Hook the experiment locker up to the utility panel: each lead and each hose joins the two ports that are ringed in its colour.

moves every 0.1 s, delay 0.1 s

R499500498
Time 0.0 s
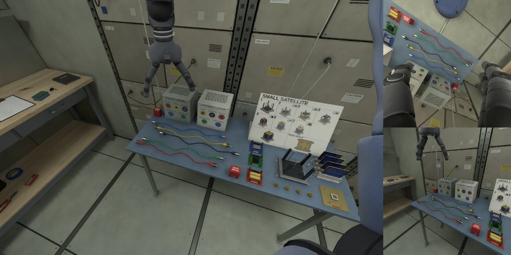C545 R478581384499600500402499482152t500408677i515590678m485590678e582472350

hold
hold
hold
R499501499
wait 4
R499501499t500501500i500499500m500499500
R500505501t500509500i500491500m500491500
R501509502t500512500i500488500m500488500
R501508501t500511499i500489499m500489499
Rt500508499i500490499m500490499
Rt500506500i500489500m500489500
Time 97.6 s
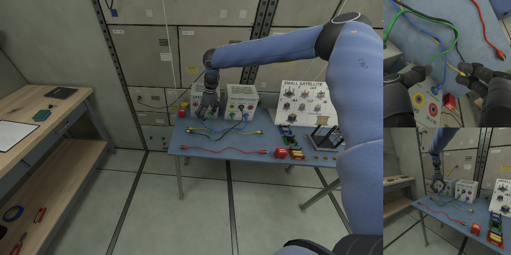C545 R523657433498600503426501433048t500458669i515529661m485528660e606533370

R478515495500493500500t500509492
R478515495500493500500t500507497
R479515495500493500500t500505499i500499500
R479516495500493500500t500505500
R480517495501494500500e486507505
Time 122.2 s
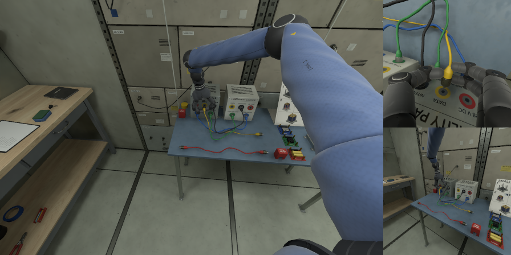C545 R521661452521598502402521493012t500483657i515516659m485519659e572535378

hold
hold
hold
R498502506
R498503511
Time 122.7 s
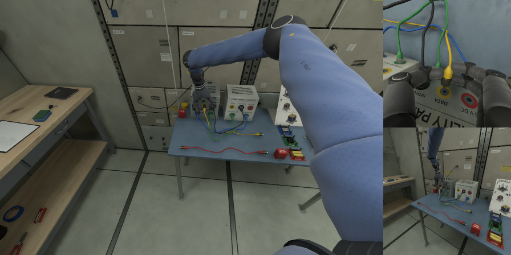C545 R521661453521598502402521495012t500483657i515516659m485519659e571536378

R498503510
R500501507
R500501504501501500500
R499501503
R499500503
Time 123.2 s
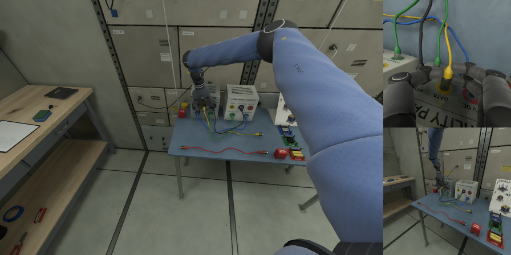C545 R521663458521598502402521496012t500483657i515516659m485519659e567538379

R500500503
R499499502
R499499501
hold
hold
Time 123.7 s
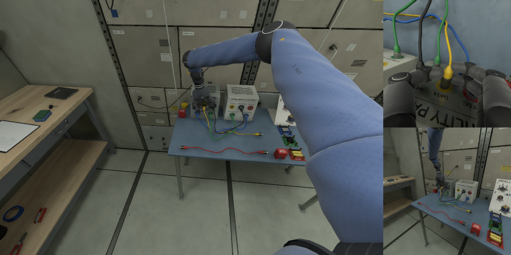C545 R521663459521598502402521496012t500483657i515516659m485518660e566539379

hold
R499499502t500511495i500491496m500489495
R499499504t500515492i500488494m500485493
R500499505
R500500506t500515492i500488494m500485493
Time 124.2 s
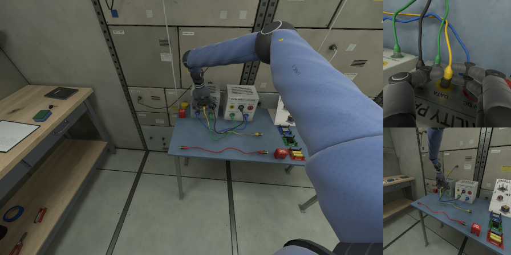C545 R521663460521598502402521496011t500483657i515516659m485518660e566539379

R500500507
R500499507
hold
hold
R499500503
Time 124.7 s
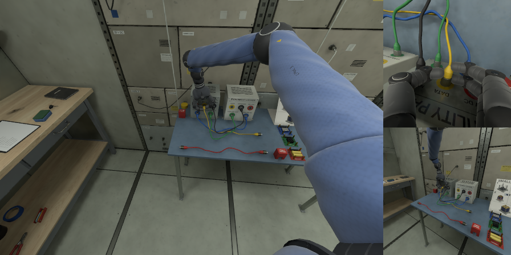C545 R521663461521598502402521495011t500483657i515515659m485518660e565540380

R499500501
R499500499
R499500498
hold
R498500498
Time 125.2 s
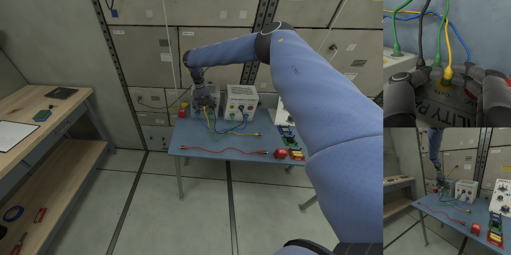C545 R521663461521598502402521496011t500483657i515515658m485518660e565539379

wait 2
R498499498t500513492i500490495m500486493
Rt500505497i500497498m500494497
R499499498t500495501i500506501m500503500
R499499498t500491502i500509501m500506500
Rt500491502i500509501m500507500
Ri500505501m500505500
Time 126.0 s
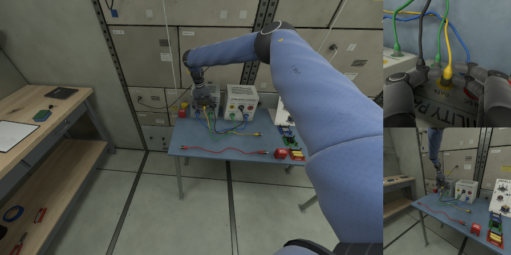C545 R521663460521598502402521496023t500477658i515522659m485522660e565539379

Rt500499500m500502500
R499498499
R499491497m500499500
R500483494500501500500
R503478489500508501500e512486497
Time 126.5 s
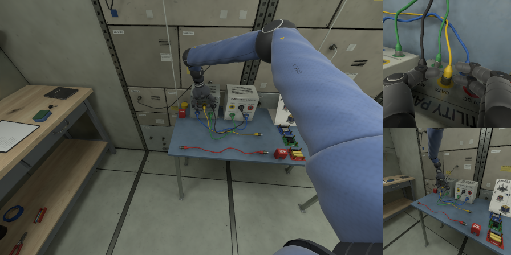C545 R521660459521598502402521496028t500474659i515525660m485525660e566538379

R508476485500515502500e516478495
R519477481501518502500e529475492
R530478478501519503500e544482491
R540484476500519503500e555490488
R546490477500519503500e553486485
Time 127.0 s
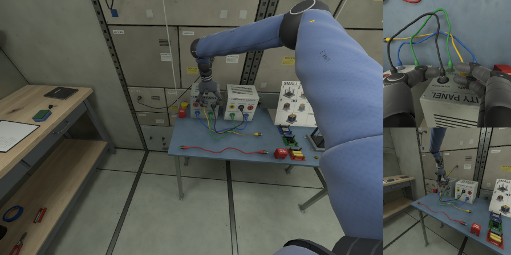C545 R531648451517598498404517524028t500474659i515525660m485524660e580527376

R549495478500519502500e550486483
R549497478500518502500e552494482
R549501479501518502500e554502481
R549505480501519502500e554507479
R549508481501519502500e552510478
